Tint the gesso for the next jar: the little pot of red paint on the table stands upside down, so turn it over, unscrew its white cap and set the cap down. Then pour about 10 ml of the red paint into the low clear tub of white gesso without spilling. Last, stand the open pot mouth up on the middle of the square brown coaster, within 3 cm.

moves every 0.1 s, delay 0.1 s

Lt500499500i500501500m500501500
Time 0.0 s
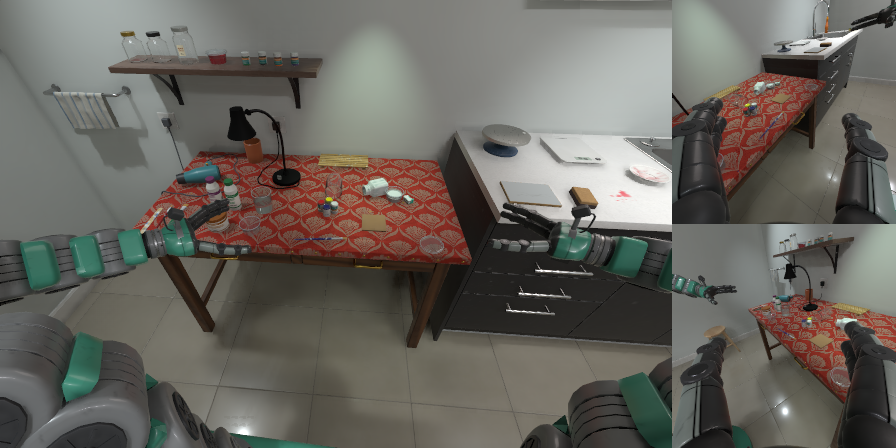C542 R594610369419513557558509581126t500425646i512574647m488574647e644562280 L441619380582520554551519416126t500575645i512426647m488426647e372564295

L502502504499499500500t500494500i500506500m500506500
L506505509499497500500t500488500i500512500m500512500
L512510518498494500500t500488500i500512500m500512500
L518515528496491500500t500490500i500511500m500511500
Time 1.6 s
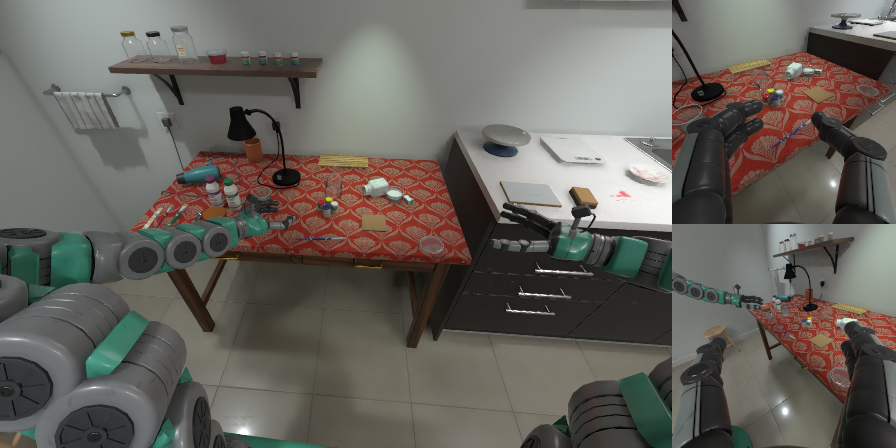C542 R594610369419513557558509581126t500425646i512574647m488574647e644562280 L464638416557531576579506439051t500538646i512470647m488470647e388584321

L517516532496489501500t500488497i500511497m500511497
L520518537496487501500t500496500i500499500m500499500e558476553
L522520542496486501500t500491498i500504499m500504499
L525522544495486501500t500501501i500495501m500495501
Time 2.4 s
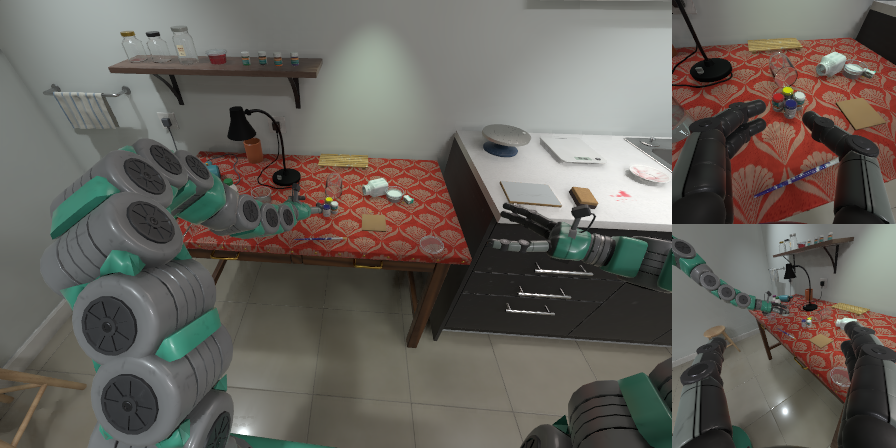C542 R594610369419513557558509581126t500425646i512574647m488574647e644562279 L482655447530544585594501467040t500529645i512472646m488472646e433574358

L504499506
hold
hold
hold
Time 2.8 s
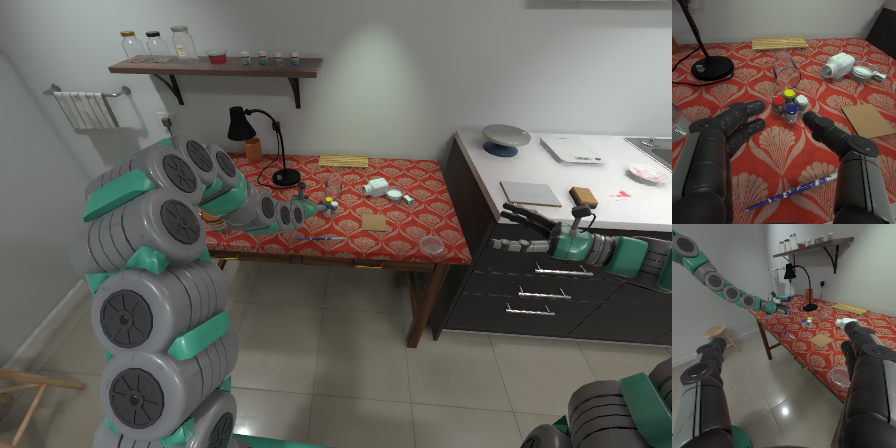C542 R594610369419513557558509581126t500425646i512574647m488574647e644562280 L483655450527544586595501470041t500530645i512472647m488472647e443573362

hold
L501500500
L503500500500501499500
L506500499500502499500
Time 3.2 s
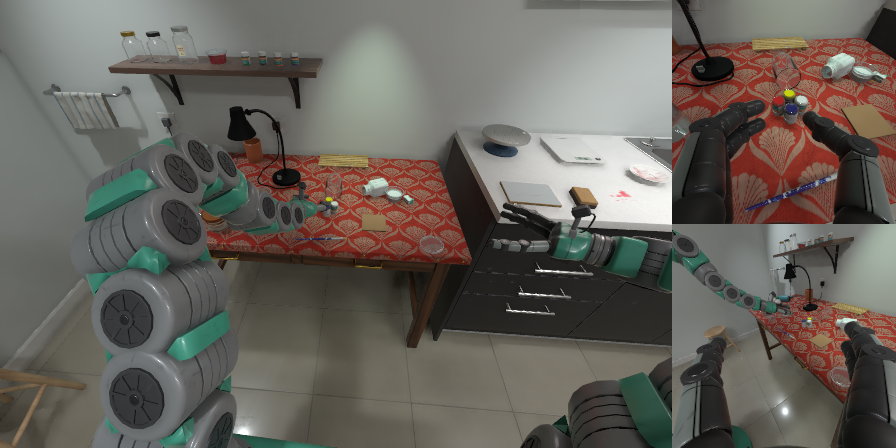C542 R594610369419513557558509581126t500425646i512574647m488574647e644562280 L484655450527544586595501470041t500530645i512472647m488472647e444572362

L509499498499503499500
L512499496499504498500e502498500
L515499495499505497500e502499500
L517500494498506497500e501499500
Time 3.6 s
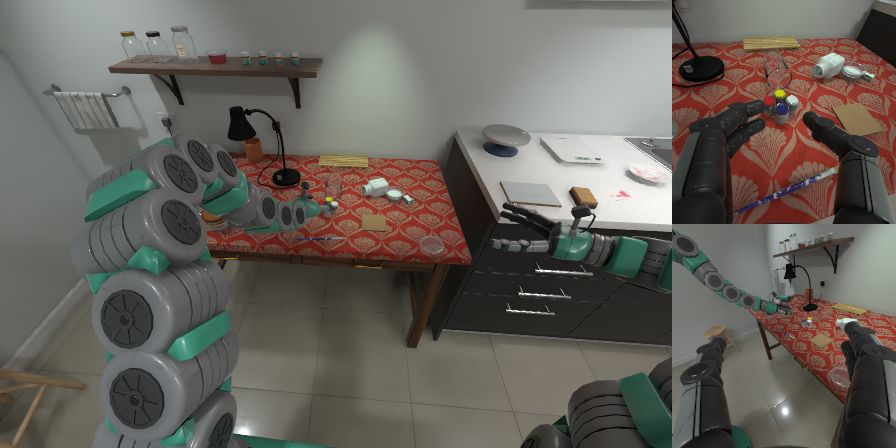C542 R594610369419513557558509581126t500425646i512574647m488574647e644562280 L488655449532544584594498466041t500530645i512472647m488472647e444572362

L519500492498507497500e500499500
L521501490497508498500e500499500
L521503488496509498500e500499500
L521504487496509498500e500499500
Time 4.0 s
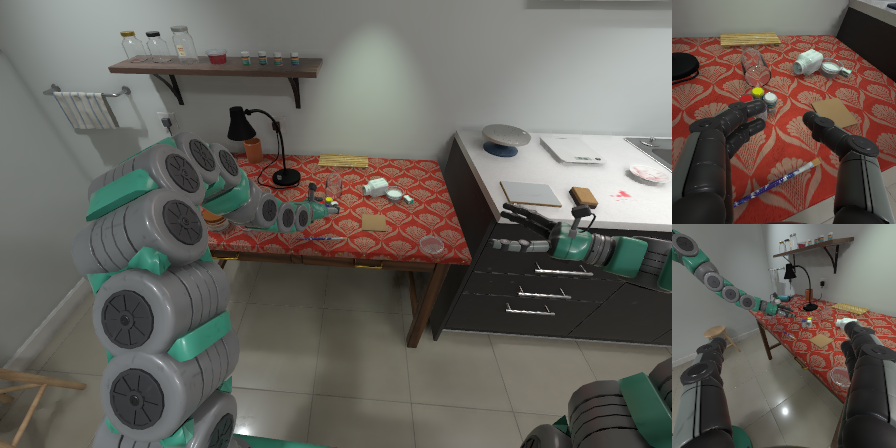C542 R594610369419513557558509581126t500425646i512574647m488574647e644562280 L496655445541546579590494456041t500530645i512472647m488472647e445572362

L521505485495509498500e500499500
L521505483495510499500e500499500
L519507482494510500500e499499500
L516509481493510501500e499499500
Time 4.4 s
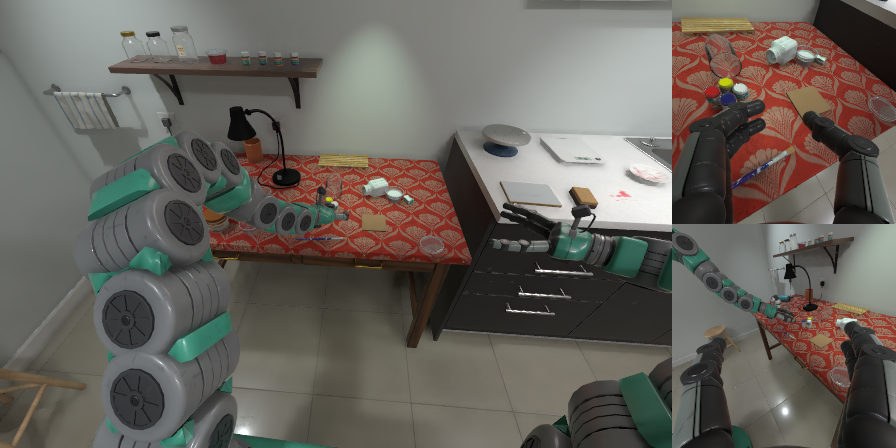C542 R594610369419513557558509581126t500425646i512574647m488574647e644562280 L505658438552550569583489445041t500530645i512472647m488472647e445571362

L513511480493509502500e500499500
L509511481494509504500e500498500
L506513481493508505500e501498500
L502514482493507506500e501498500
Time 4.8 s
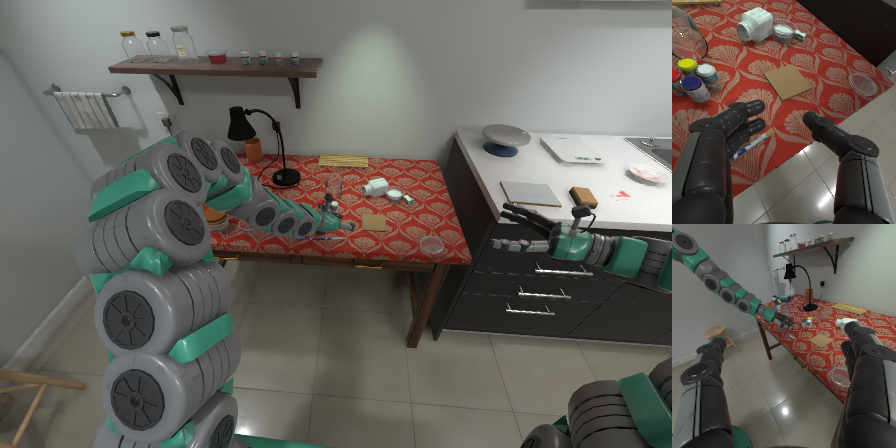C542 R594610369419513557558509581126t500425646i512574647m488574647e644562280 L510663430558558557576487436041t500530645i512472647m488472647e446571362

L499514484494506508500e502498500
L494515487495505509500e502497500
L490514491496504510500e503497501
L486513494497503510500e504496501
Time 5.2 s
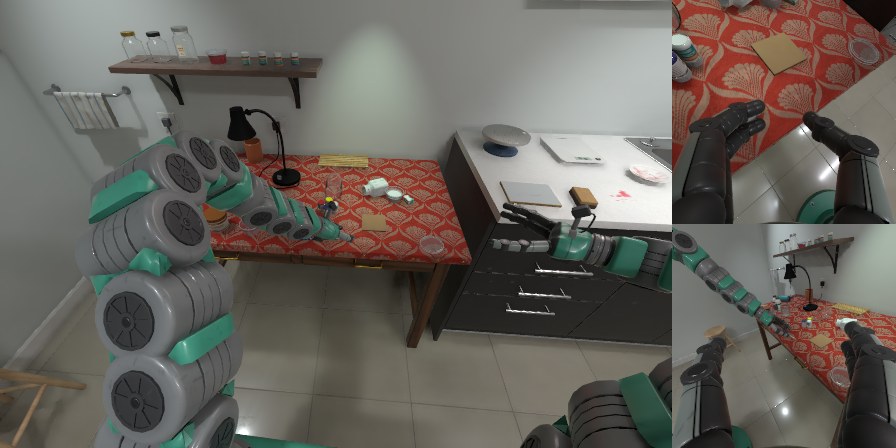C542 R594610369419513557558509581126t500425646i512574647m488574647e644562280 L509669423556569547572489431041t500530645i512472647m488472647e446570362

L483512498498502511500e504496501
L482510502499501512500e504497500
L481506507501500512500
L480503511504499511500
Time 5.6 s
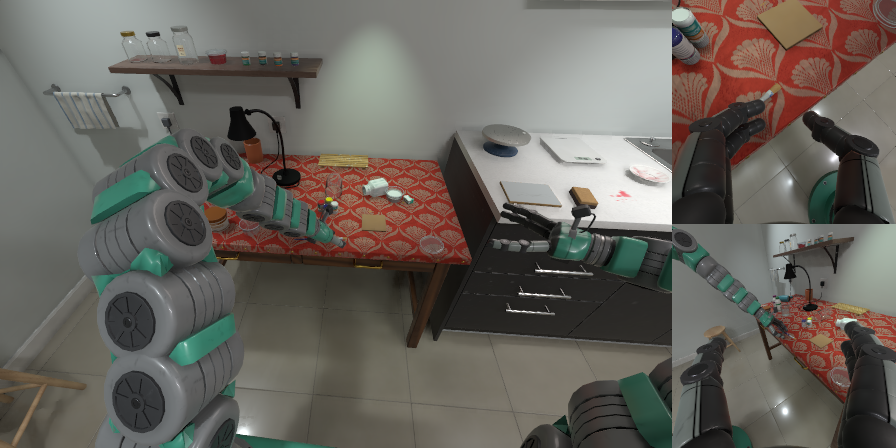C542 R594610369419513557558509581126t500425646i512574647m488574647e644562279 L501674423545577544571499429041t500530645i512472647m488472647e446569362

L480502513505498511500
L479501517505495510500e505499501
L478500520505491508500e507500502
L481500522506488505500e508503503
